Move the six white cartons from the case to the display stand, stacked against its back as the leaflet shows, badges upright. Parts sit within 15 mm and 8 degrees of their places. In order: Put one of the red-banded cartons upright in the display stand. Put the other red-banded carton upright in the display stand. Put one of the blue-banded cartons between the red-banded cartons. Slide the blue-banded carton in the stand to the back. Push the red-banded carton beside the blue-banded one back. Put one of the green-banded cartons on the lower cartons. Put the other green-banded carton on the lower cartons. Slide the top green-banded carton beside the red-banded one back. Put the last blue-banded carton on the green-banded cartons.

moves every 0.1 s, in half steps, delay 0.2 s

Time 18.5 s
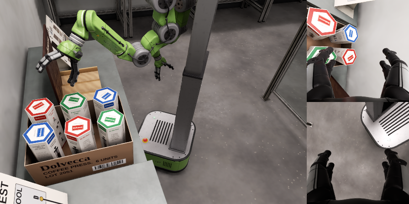C546 R535799624540592499427531439126t518426647i518574647m482574647r482426647e545682591 L408658434453566442441427466121t518569647i518432647m482432647r482568647e489669494

L516518470514448528500
L516520472515448530500
L517522474513448530500
L517522474513448530500
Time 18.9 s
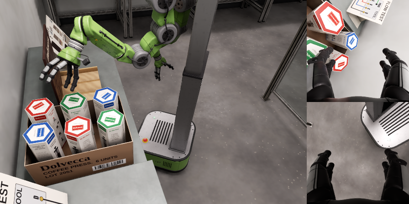C546 R535799624540592499427531439126t518426647i518574647m482574647r482426647e545682591 L411662427464564432476423441121t518569647i518432647m482432647r482568647e488671493

L517522476513448530500
L517522476513448530500
L518524478512448528500
L518524478515448530500
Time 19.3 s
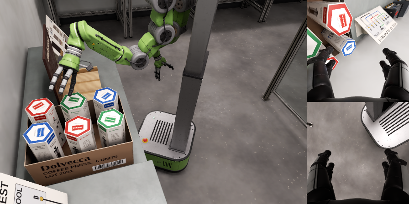C546 R535799623540592499427531439126t518426647i518574647m482574647r482426647e545682591 L415667421477564427518429432121t518569647i518432647m482432647r482568647e486672492

L518524480515448530500
L516526480513448530500
L517526482513448530500
L517526482513448530500
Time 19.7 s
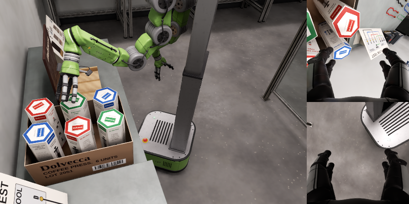C546 R535799623540592499427531439126t518426647i518574647m482574647r482426647e545682591 L419673416492568427558444441121t518569647i518432647m482432647r482568647e482671489

L515526484513450530500
L515528486515450530500
L515526486515448532500
L514526487515448530500
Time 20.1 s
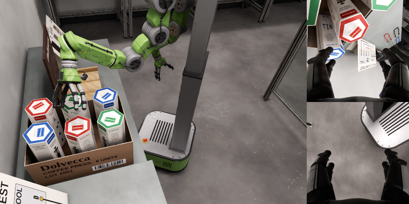C546 R535799623540592499427531439126t518426647i518574647m482574647r482426647e545682591 L422679412503574433587465465121t518569647i518432647m482432647r482568647e479670486

L512526487515450530500
L512526489512454528500
L510524490512458526500
L507516494510468518500
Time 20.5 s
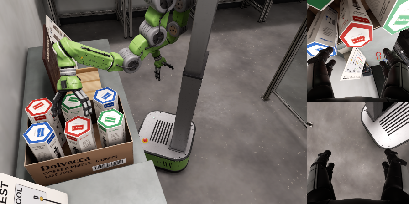C546 R535799623540592499427531439126t518426647i518574647m482574647r482426647e545682591 L424686410509582444599489499121t518569647i518432647m482432647r482568647e476669481

L505508497506482511500
L504502499503492505500
L504500501500498502500
hold
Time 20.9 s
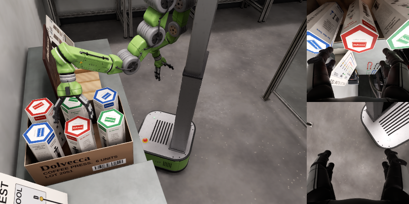C546 R535799623540592499427531439126t518426647i518574647m482574647r482426647e545682591 L425689408510587451598500519121t518569647i518432647m482432647r482568647e476669479

hold
hold
hold
L505516503
L507536503
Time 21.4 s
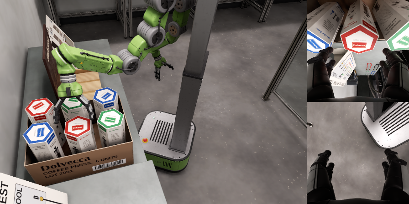C546 R535799623540592499427531439126t518426647i518574647m482574647r482426647e545682591 L425689408509587451598500519121t518569647i518432647m482432647r482568647e476669479

L507552503
L504558501t500497500i500502500m500502500r500498500
L502562502t500492500i500508500m500508500r500492500
L502556502t500488500i500511500m500511500r500489500
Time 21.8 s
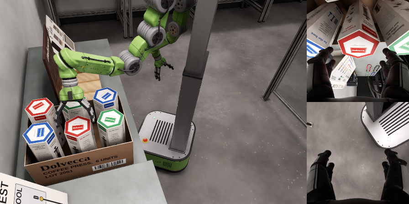C546 R535799623540592499427531439126t518426647i518574647m482574647r482426647e545682591 L426698409510587451598500519121t518569647i518432647m482432647r482568647e479672481

L503542503i500511500m500511500r500489500
L503528503i500510500m500510500r500490500
L502516502t500496502i500512502m500512502r500487502
Lt500484503i500528502m500528502r500471502
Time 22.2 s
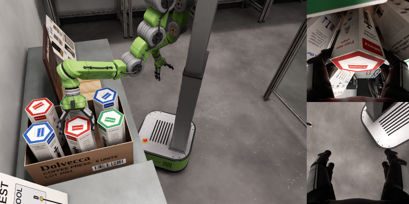C546 R535799623540592499427531439126t518426647i518574647m482574647r482426647e545682591 L426709409510587451598500519104t518560647i518440647m482440647r482560647e481674483

L502504502t500475502i500541499m500541499r500458499
Lt500475501i500539498
L502502502m500539498
L502486502
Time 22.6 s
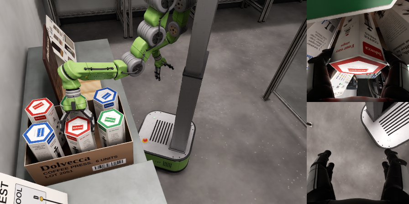C546 R535799624540592498427531439126t518426647i518574647m482574647r482426647e545682591 L426710409509586451598500519099t518559648i518443647m482443647r482558647e481675483

L502466500i500539498
L502438498
L502420502
L500414510498504500500
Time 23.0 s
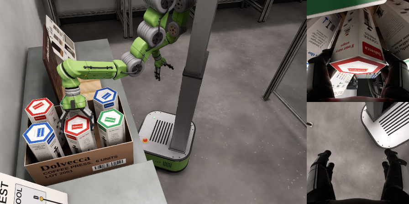C546 R534799623540592499427531439126t518426647i518574647m482574647r482426647e545682591 L426704408509587451598500519099t518558648i518443648m482443648r482558647e480673482

L497414515498506498500
L491418524495512497500
L485418534492518493500
L481418545486522491500
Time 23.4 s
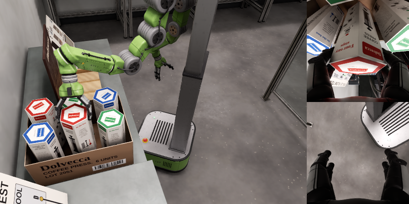C546 R535799623540592499427531439126t518426647i518574647m482574647r482426647e545682591 L425687411507586449599499513099t518558648i518443648m482443648r482558647e477669481

L478420552481524488500
L477430554474524483500
L476442552469522480500
L478454552465518481500
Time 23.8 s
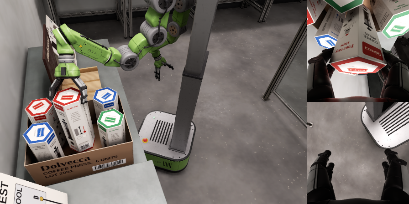C546 R534799623540592499427531439126t518426647i518574647m482574647r482426647e545682591 L420671421505578437600491497099t518558648i518443647m482443648r482558647e474667487

L481466553463516479500
L484474557463516479500
L485482563462516477500
L490490568460516478500
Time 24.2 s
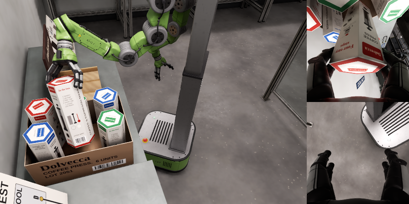C546 R534799623540592499427531439126t518426647i518574647m482574647r482426647e545682591 L415663432506558419596474488099t519558648i518443647m482443648r482557647e475669496

L493498571460518476500
L496508575462520474500
L498514578461520472500
L503520579459520472500
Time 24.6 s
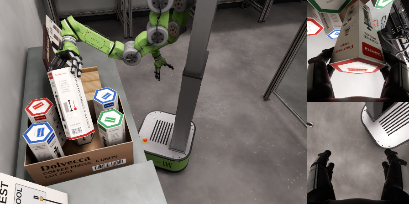C546 R534799623540592499427531439126t518426647i518574647m482574647r482426647e545682591 L412663446502532405587454486099t519558648i518442647m482442648r482557648e482673504

L507524580459522472500
L511530579459522470500
L513534579459522470500
L516542583458524466500
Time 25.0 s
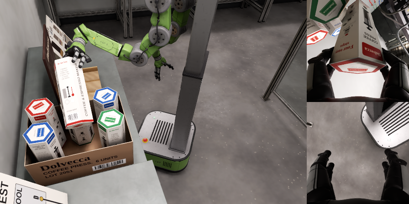C546 R534799624540592499427531439126t518426647i518574647m482574647r482426647e545682591 L412667464490505401573433489099t519558648i518442647m482442648r482557648e493678507

L521548588457524464500
L527554588457526462500
L530558590457528460500
L533562587456528458500
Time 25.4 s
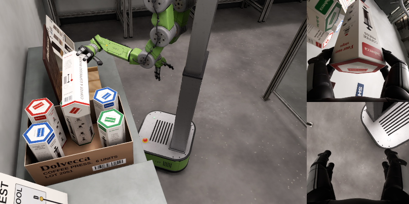C546 R534799624540592499427531439126t518426647i518574647m482574647r482426647e545682591 L416679486466479408550413501099t519557648i518442647m482442648r482557648e503681506

L535564585456528458500
L535568585458526458500
L536570582460526456500i500541497m500541497
L536572580459526454500
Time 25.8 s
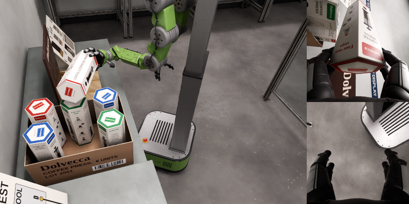C546 R535799624540592499427531439126t518426647i518574647m482574647r482426647e545682591 L422691503443469424527405518099t519557648i518442647m482442648r482557648e510682502

L535570578459524454500
L535570576462522455500
L532566573464522457500
L527562570464520457500
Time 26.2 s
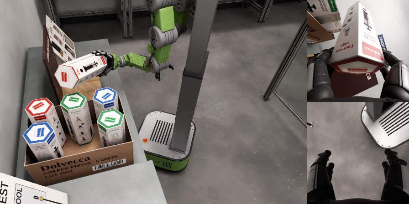C546 R535799624540592499427531439126t518426647i518574647m482574647r482426647e545682591 L429706521421474445500409541099t519557648i518442647m482442647r482557648e512683499

L523560567466518456500
L520556565466516458500
L516554564466516458500
L512552563466514458500
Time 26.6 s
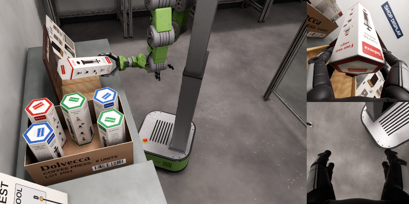C546 R535799624540592499427531439126t518426647i518574647m482574647r482426647e545682591 L434720537408490461481425563099t518557648i518442647m482442647r482557648e510683501

L507552562466514456500
L499550562466514456500
L493548561466514456500
L486544558466514458500
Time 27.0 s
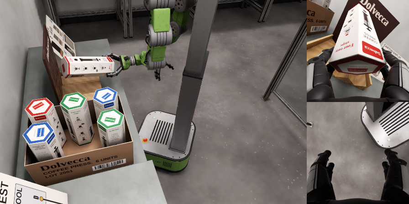C546 R535799624540592498427531439126t518426647i518574647m482574647r482426647e545682591 L435732551405513471469451582099t518558648i518442648m482442647r482557648e509682506

L481542553467514460500
L478536548472512463500
L478530540475510469500
L480522529480508476500
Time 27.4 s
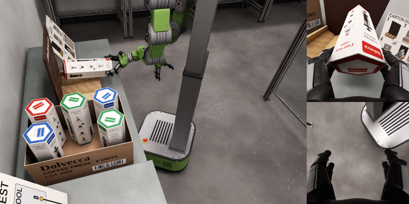C546 R535799624540592498427531439126t518426647i518574647m482574647r482426647e545682591 L431743565411537475468485594099t518558648i518442648m482442647r482557647e506681515

L484516520486508483500
L491508514490506490500
L495502507493502495500
L498500502498502498500
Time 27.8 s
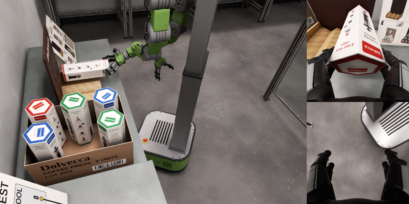C546 R535799624540592498427531439126t518426647i518574647m482574647r482426647e545682591 L428747569415546475471499596099t518558648i518443648m482442647r482557647e503680521

hold
hold
L502496498499500504500
L500496498497498507500
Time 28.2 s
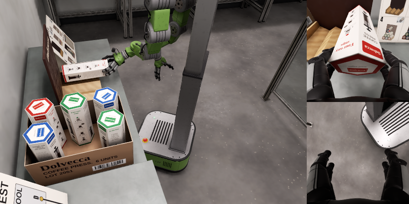C546 R535799624540592498427531439126t518426647i518574647m482574647r482426647e545682591 L427748569416548476472500596099t518558648i518443648m482442647r482557647e503680522

L487502497
L477510497
L475516497499498504500
L478520501
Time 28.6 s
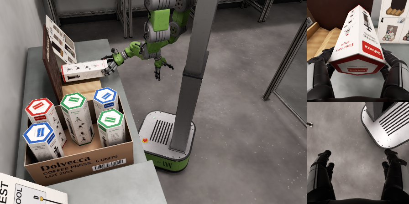C546 R535799624540592498427531439126t518426647i518574647m482574647r482426647e545682591 L423750569415546474471500596099t518558648i518443648m482442647r482557647e501679524

L486522503
L495522505500500500500t500484501i500531500m500531500r500470500
L501518504t500494501i500510501m500510501r500490501
L502512502t500501500i500499500m500499500r500501500
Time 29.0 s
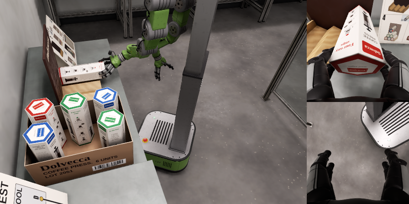C546 R534799624540592498427531439126t518426647i518574647m482574647r482426647e545682591 L420755570416547473470501595099t518558648i518442648m482442647r482557647e498678531

L502506500t500501500i500499500m500499500
Lt500502500i500499500m500499500r500501500
Lt500502500i500499500m500499500r500502500
Lt500506500i500496501m500496501r500506501
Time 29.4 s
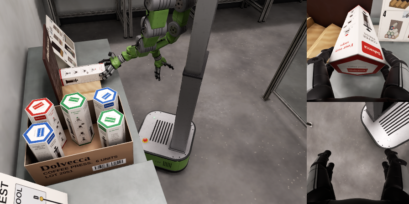C546 R535799624540592498427531439126t518426647i518574647m482574647r482426647e545682591 L420757570415546473470500595106t518560648i518439647m482439647r482560647e496677534

Lt500508499i500492500m500492500r500509500
Lt500506499i500492500r500506500
Li500497499m500497499r500503499
L499500496
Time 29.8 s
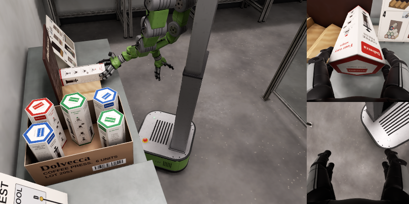C546 R535799624540592498427531439126t518426647i518574647m482574647r482426647e545682591 L420757570415546473470500595122t518568647i518430647m482431647r482568647e496677534

hold
L502500498
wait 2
L521498504
L545498511
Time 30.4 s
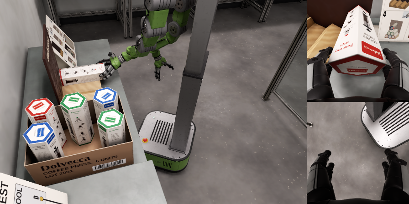C546 R535799624540592498427531439126t518426647i518574647m482574647r482426647e545682591 L420757570415546473470501595121t518569647i518432647m482432647r482568647e496677534

L563500517
L567498518
L560494514502498502500
L546486506507494503500
